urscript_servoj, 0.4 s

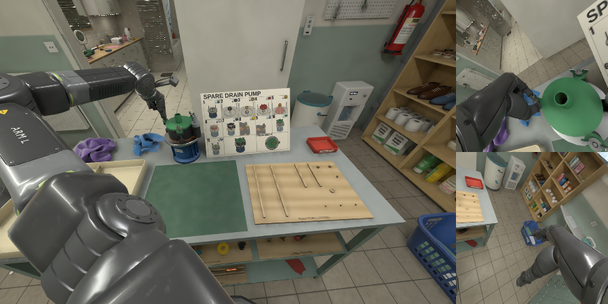R joints 6 125 30 105 117 -75 31, 375 -332 449, 0 0 -100, 100 0 0, 96, tips 15 -12 123, 21 106 124, 4 106 125, -13 107 122, -28 104 102. L joints 36 111 -46 88 81 -55 49, 318 722 205, 0 0 -100, -56 -83 0, 3, tips 21 -34 124, 16 -58 126, 7 -45 63, -10 -43 56, -22 -42 50. Torso joints 312. Base. Head 45 40. Camera 63 61 561, 52 54 -66, 71 -71 -2
servoj([0.0983, 2.1874, 0.5230, 1.8409, 2.0373, -1.3117, 0.5388]) # right
rq_move(0) # right
set_thumb([0.015, -0.012, 0.123]) # right
set_index([0.021, 0.106, 0.124]) # right
set_middle([0.004, 0.106, 0.125]) # right
set_ring([-0.013, 0.107, 0.122]) # right
set_little([-0.028, 0.104, 0.102]) # right
servoj([0.6347, 1.9452, -0.8023, 1.5295, 1.4108, -0.9561, 0.8523]) # left
rq_move(246) # left
set_thumb([0.021, -0.034, 0.124]) # left
set_index([0.016, -0.058, 0.126]) # left
set_middle([0.007, -0.045, 0.063]) # left
set_ring([-0.010, -0.043, 0.056]) # left
set_little([-0.022, -0.042, 0.050]) # left
set_torso([0.312])
set_base([0.000, 0.000, 0.0000])
set_head([0.7867, 0.6985])

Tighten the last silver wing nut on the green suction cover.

servoj([0.8457, 1.9088, -0.9556, 1.3760, 1.8217, -0.8670, -0.0068]) # left
rq_move(255) # left
set_thumb([0.016, -0.039, 0.123]) # left
set_index([0.017, -0.051, 0.124]) # left
set_middle([0.007, -0.044, 0.065]) # left
set_ring([-0.010, -0.042, 0.058]) # left
set_little([-0.022, -0.041, 0.053]) # left
set_base([0.000, 0.000, 0.0004])
